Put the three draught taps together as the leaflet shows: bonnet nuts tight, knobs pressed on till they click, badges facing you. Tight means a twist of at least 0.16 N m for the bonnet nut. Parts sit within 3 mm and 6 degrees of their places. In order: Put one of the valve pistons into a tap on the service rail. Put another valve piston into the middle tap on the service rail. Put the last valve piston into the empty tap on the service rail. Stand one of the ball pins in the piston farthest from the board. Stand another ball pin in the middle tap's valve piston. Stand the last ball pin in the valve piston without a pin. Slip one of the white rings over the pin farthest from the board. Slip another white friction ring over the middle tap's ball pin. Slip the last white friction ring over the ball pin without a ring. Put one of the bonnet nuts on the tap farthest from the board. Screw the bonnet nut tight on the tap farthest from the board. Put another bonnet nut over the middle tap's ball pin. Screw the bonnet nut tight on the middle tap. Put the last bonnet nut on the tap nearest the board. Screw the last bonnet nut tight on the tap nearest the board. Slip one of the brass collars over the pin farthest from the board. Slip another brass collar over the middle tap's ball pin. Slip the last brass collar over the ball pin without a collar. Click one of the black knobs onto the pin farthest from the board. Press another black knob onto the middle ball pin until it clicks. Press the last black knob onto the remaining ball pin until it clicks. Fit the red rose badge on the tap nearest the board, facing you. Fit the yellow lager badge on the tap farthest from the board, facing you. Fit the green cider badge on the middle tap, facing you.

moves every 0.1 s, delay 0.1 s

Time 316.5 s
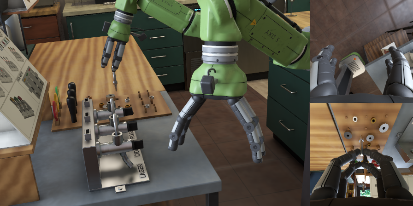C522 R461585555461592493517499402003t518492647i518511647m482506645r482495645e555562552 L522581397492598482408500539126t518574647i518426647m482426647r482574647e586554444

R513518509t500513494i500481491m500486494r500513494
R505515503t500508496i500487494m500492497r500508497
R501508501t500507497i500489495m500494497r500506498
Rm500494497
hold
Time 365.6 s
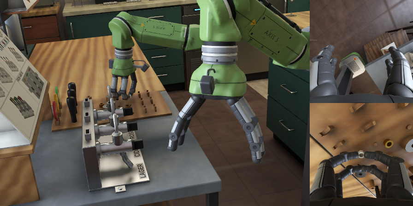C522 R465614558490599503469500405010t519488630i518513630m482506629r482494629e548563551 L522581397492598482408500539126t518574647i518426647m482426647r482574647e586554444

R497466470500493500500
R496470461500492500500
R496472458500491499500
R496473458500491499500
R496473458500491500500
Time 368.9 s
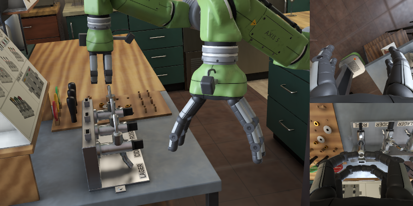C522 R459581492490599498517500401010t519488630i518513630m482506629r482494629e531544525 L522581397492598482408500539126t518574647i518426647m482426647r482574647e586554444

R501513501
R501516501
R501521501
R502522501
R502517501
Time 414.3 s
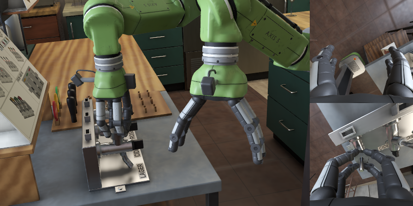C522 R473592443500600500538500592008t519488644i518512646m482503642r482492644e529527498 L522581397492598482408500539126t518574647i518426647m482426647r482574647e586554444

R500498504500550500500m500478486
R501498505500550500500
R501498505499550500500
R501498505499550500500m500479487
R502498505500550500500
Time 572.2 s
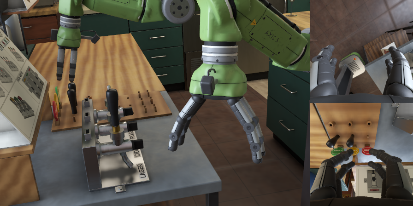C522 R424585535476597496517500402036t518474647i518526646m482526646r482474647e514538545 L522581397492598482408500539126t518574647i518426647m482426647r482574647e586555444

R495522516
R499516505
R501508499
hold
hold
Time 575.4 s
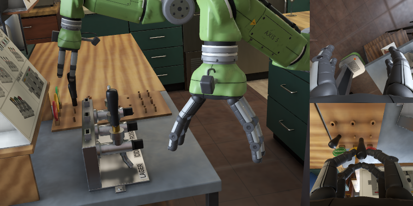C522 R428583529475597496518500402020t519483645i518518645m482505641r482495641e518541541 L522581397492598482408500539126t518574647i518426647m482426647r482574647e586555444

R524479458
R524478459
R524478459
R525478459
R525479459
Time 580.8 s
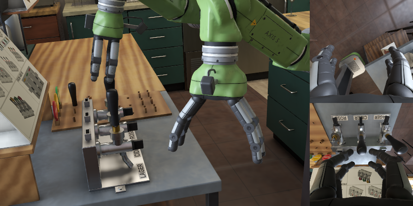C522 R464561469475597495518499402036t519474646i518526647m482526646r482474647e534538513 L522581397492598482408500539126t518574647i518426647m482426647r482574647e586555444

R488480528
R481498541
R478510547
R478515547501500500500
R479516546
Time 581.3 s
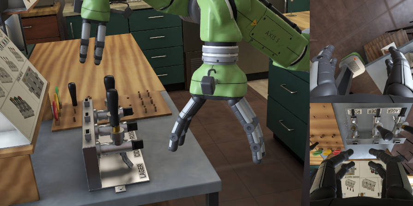C522 R453560489475597495518500402036t519474646i518526647m482526646r482474647e528538522 L522581397492598482408500539126t518574647i518426647m482426647r482574647e586555444

R479515546
R480515546
R480515546
R479516546
R478516546
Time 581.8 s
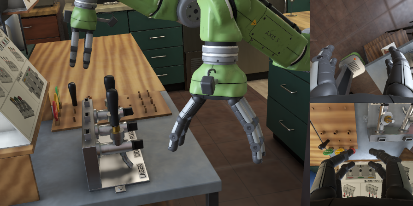C522 R440569514476597495518500402036t519474646i518526647m482526646r482474647e523541534 L522581397492598482408500539126t518574647i518426647m482426647r482574647e586555444

R479516546
R479515546
R479515546
R479514546
R479514545
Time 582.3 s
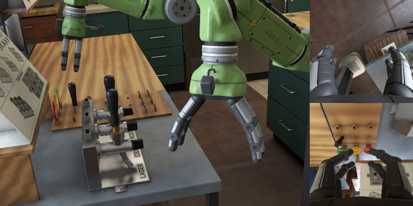C522 R427578540476597495518500402036t519474646i518526647m482526646r482474647e517539546 L522581397492598482408500539126t518574647i518426647m482426647r482574647e586555444

R480516544
R482522539
R486526530
R493523517
R499517505
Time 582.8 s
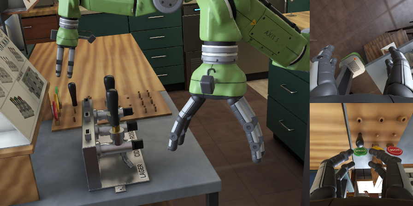C522 R418591558476597495518499402036t519474646i518526647m482526646r482474647e510532555 L522581397492598482408500539126t518574647i518426647m482426647r482574647e586555444

R501509499
R502502499501500500500
R502498499
hold
hold
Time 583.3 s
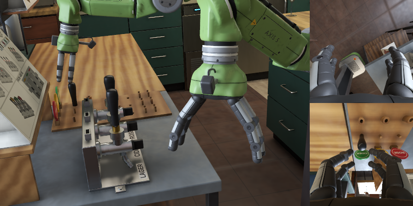C522 R418593558476597496518500402036t519474646i518526647m482526646r482474647e510533555 L522581397492598482408500539126t518574647i518426647m482426647r482574647e586555444

hold
hold
R502499499
hold
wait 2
R502507499
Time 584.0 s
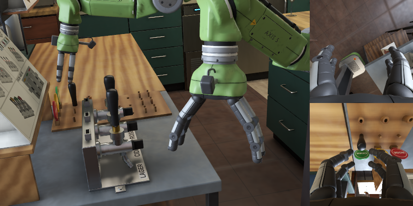C522 R418593557476597496518500402036t519474646i518526647m482526646r482474647e510533554 L522581397492598482408500539126t518574647i518426647m482426647r482574647e586555444

R503516499499500501500
R502517499
R502514500
R502507500
R501501500
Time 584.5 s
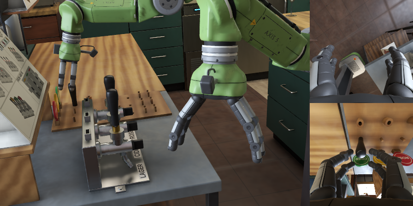C522 R418601557475597495518500402036t519474646i518526647m482526646r482474647e511534555 L522581397492598482408500539126t518574647i518426647m482426647r482574647e586555444

hold
Rt500502500i500497500m500498500r500503500
Rt500508500i500492500m500492500r500508500
R502499500t500503500i500498500m500498500r500502500
Rt500508497i500487496m500487496r500513496
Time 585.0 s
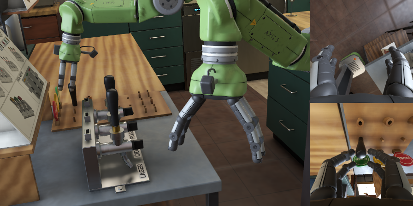C522 R418601557475597495518500402027t519479646i518521647m482521646r482479647e511534555 L522581397492598482408500539126t518574647i518426647m482426647r482574647e586555444

Rt500519492i500472488m500472488r500528488
Rt500528486i500460477m500461478r500539477
Rt500529485i500460476r500530481
Rt500530485i500460476m500474484
Rt500524489i500466483m500481490r500519490
Rt500517494i500474490m500489496r500511496
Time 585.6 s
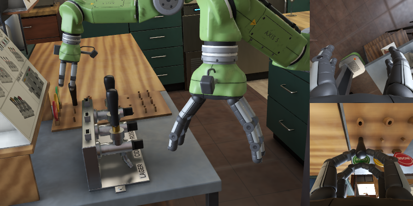C522 R418601557475597495518500402020t519482645i518518645m482505640r482495640e511534555 L522581397492598482408500539126t518574647i518426647m482426647r482574647e586555444

Rt500513496i500480493m500495498r500506498
R502497500m500494498
R502488500
R502477499
R507466492
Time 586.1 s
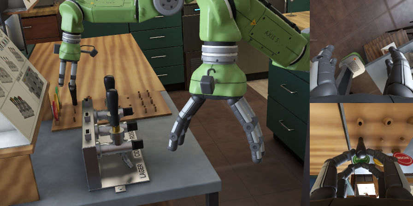C522 R418597557475597495518500402022t519481646i518518646m482506642r482494642e511535554 L522581397492598482408500539126t518574647i518426647m482426647r482574647e586555444

R513461482t500517493i500475489m500489494r500511494
R519465471t500520491i500471486m500485492r500515492
R524471462t500523489i500468483m500481489r500519489
R526475459t500526487i500464480m500478487r500522487
R527476458t500528486i500461477m500475484r500525484
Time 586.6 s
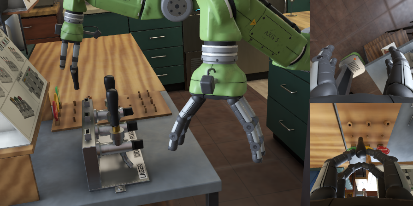C522 R427580544474596495517500402021t519482646i518518646m482505642r482495642e519541547 L522581397492598482408500539126t518574647i518426647m482426647r482574647e586555444

R527477458t500529484i500459475m500474482r500527482
R526477458
R526476458t500529485
R527476459
R527476459
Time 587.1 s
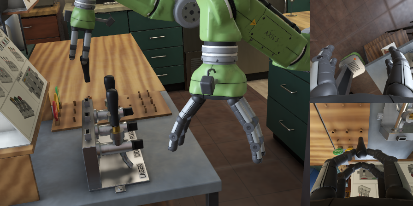C522 R442567521474596495517500402020t519483645i518518646m482505641r482495641e526542537 L522581397492598482408500539126t518574647i518426647m482426647r482574647e586555444

R527476458
R526476458
R526478459
R524487464
R520497470500500499500
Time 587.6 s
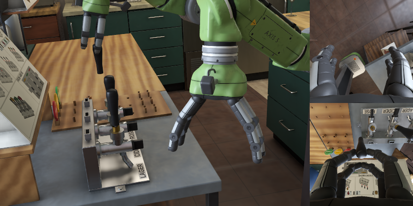C522 R456555499474596495518500402020t519483645i518518646m482505641r482495641e531537526 L522581397492598482408500539126t518574647i518426647m482426647r482574647e586555444

R512508482t500526487i500462478m500477485r500523485
R505513494t500520491i500469485m500485492r500516491
R501509500t500513495i500478491m500493497r500507497
Ri500480492m500494498r500506498
R501499502t500513495r500506497
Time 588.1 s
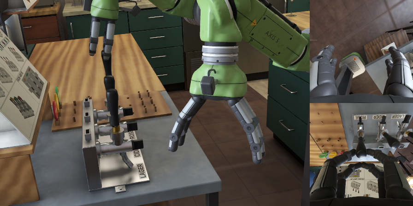C522 R460559492475597496517500402021t519482646i518518646m482506642r482495642e533540524 L522581397492598482408500539126t518574647i518426647m482426647r482574647e586555444

Rm500493497
hold
hold
hold
R501499502
hold
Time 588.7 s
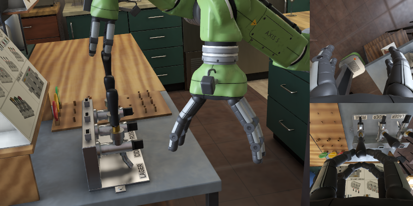C522 R460559492475597495517500402021t519481646i518518646m482506642r482494642e533540524 L522581397492598482408500539126t518574647i518426647m482426647r482574647e586555444

hold
hold
R500505501
R499510501499500500500
R499511501
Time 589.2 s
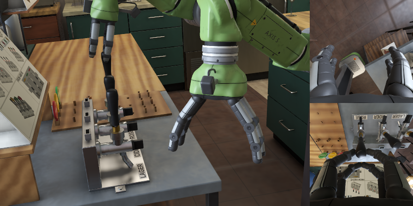C522 R460561492475597495517499402021t519481646i518518646m482506642r482494642e533542525 L522581397492598482408500539126t518574647i518426647m482426647r482574647e586555444

R500509501e501504502
R501506501e501501501
Re500500501
hold
hold
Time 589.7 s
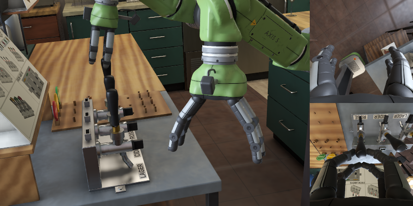C522 R459564492475597495517499402021t519481646i518518646m482506642r482494642e534543525 L522581397492598482408500539126t518574647i518426647m482426647r482574647e586555444

R501505501
R501511501
R501512501
R501509501
R501505501
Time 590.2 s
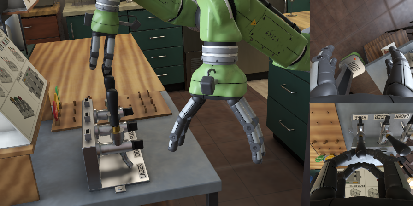C522 R459569492475597495517499402021t519481646i518518646m482506642r482494642e535546526 L522581397492598482408500539126t518574647i518426647m482426647r482574647e586555444

hold
Rt500517493i500476489m500489494r500511494
Rt500520491i500472486m500485491r500515491
Rt500516493i500476490m500487493r500513493
Rt500506498i500492497m500496498r500504498
R502501501t500499500i500501500m500501500r500499500
Rt500499500i500501500m500502500r500498500
Rt500498500i500501500m500502500r500498500
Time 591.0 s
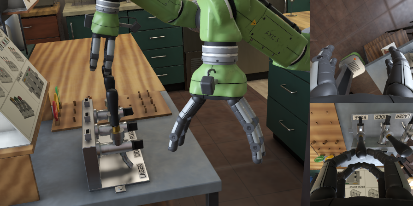C522 R459569492475597495517499402024t519480646i518520646m482507642r482493642e535546526 L522581397492598482408500539126t518574647i518426647m482426647r482574647e586555444

Rt500498500i500502500m500502500r500498500
Rt500494500i500506500m500508502r500492502
Rt500494500m500514503r500486503
Rt500497500i500503500m500514503r500486503
Rm500510502r500490502
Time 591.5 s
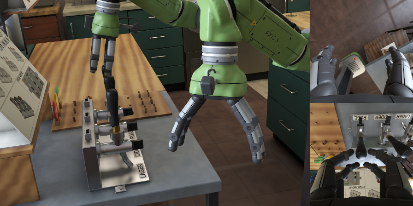C522 R459569492475597495517499402035t519474646i518525646m482515644r482485644e535546526 L522581397492598482408500539126t518574647i518426647m482426647r482574647e586555444

Rm500506502r500494502
hold
Rt500500501
Ri500501500
hold
R501497501
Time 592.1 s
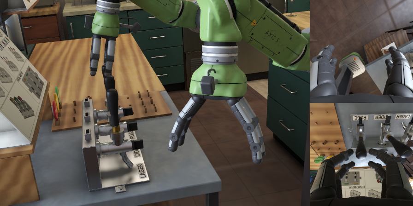C522 R459569492475597495517499402036t519474647i518526646m482526647r482475647e535546526 L522581397492598482408500539126t518574647i518426647m482426647r482574647e586555444

R501488501
R500479502t500498500i500502501m500503500r500497500
R495476506501500500500t500492500i500508501m500509500r500491500
R488479511503500500500t500488500i500512500m500513500r500487500
R478498518505500500500
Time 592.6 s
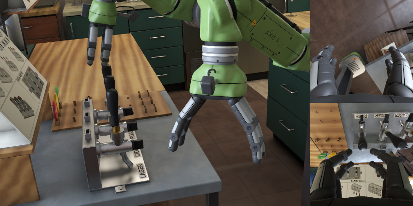C522 R457560494475597497518501402051t519466647i518533647m482533647r482467647e531540525 L522581397492598482408500539126t518574647i518426647m482426647r482574647e586555444

R470518523506500501500
R467529527506500501500
R466531528507500501500i500501500
R466531527507500502500
R467530527507500503500
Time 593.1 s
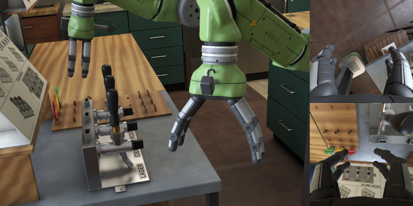C522 R438574508475596509518514403061t519462647i518538647m482539647r482461647e522539527 L522581397492598482408500539126t518574647i518426647m482426647r482574647e586555444

R467530527507500503500
R467531527507500502500
R472534522505500502500
R479535517504500502500
R489530510
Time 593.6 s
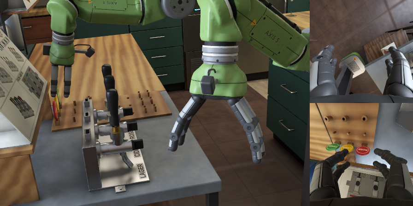C522 R421593521474594520517525405061t519462647i518539647m482539647r482461647e512531529 L522581397492598482408500539126t518574647i518426647m482426647r482574647e586555444

R497520504
R502510501500500502500
hold
hold
hold
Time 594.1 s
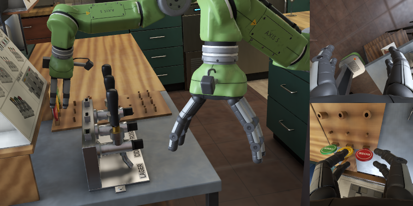C522 R420598521472594521517526405061t519462647i518539647m482539647r482461647e512531529 L522581397492598482408500539126t518574647i518426647m482426647r482574647e586555444

R501509501499500500500
R500518501498500500500
R501518500498500501500
R502514500
R503508500
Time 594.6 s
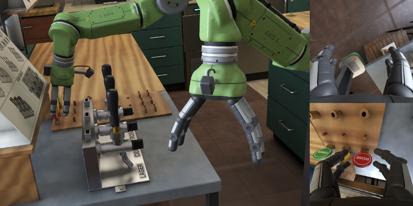C522 R420606521472594519517524404061t519462647i518539647m482539647r482461647e510530529 L522581397492598482408500539126t518574647i518426647m482426647r482574647e586555444

R502501501
hold
Rt500503500i500497500m500497500r500503500
Rt500505500i500495500m500495500r500505500
Rt500505500i500495500m500495500r500505500
Rt500505500i500495500m500495500r500505500
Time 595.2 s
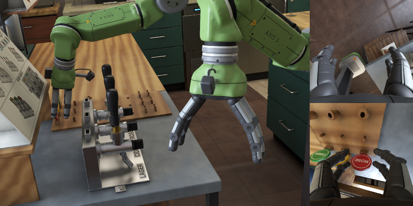C522 R420607521472594519517524404054t519465647i518535647m482536647r482464647e510529530 L522581397492598482408500539126t518574647i518426647m482426647r482574647e586555444

Rt500503499m500496499r500504499
Rt500512497i500482496m500481496r500519496
Rt500521493i500469489m500467489r500533489
Rt500521493i500469488m500464487r500536487
Rt500490503i500514504m500497500r500503500
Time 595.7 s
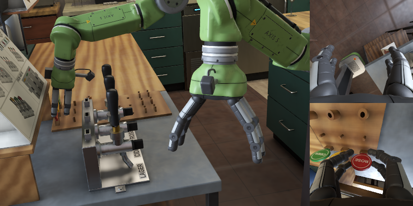C522 R420607521472594519517524404021t519480644i518517643m482533646r482467646e510529529 L522581397492598482408500539126t518574647i518426647m482426647r482574647e586555444

Rm500498501
hold
Rr500504500
Rm500496500
Rr500505500
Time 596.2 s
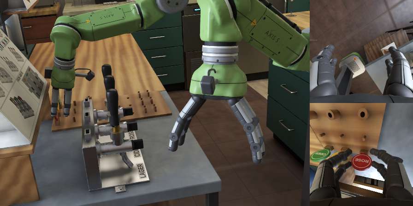C522 R420606521472594519517524404044t519470647i518530646m482532647r482467647e510529530 L522581397492598482408500539126t518574647i518426647m482426647r482574647e586555444

Rm500496500r500506500
hold
Rm500496500r500507500
Rr500507499
hold
Rr500508498
Rm500495499
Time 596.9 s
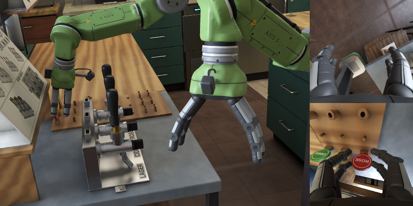C522 R420606521472594519517524404045t519470647i518530646m482532647r482468647e510529530 L522581397492598482408500539126t518574647i518426647m482426647r482574647e586555444

hold
R502498501r500508499
R502490501
R503479500m500494499
R507466496m500494498
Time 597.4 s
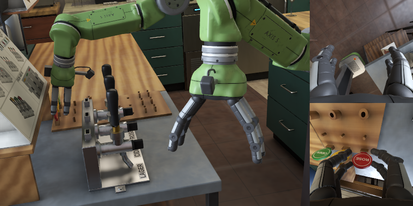C522 R420604521472594519517524404045t519470647i518530647m482530647r482472647e511530530 L522581397492598482408500539126t518574647i518426647m482426647r482574647e586555444

R513460490m500499499r500500499
R521462482m500503500r500496500
R527467476m500504501r500495501
R529470472r500496501
R529470472
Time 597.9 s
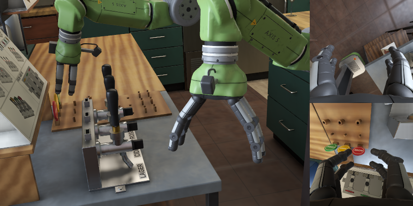C522 R431583511471594518517524404045t519470647i518530647m482530646r482471646e521539526 L522581397492598482408500539126t518574647i518426647m482426647r482574647e586555444

R529470472
R529471472
R529471473
R529473474
R525484477
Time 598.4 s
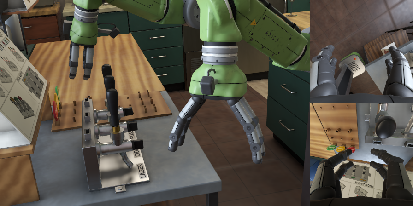C522 R447568496471594518517524404045t519470647i518530647m482530647r482470647e528539519 L522581397492598482408500539126t518574647i518426647m482426647r482574647e586555444

R519498482
R511508490
R504511497500500499500
R501507501
hold
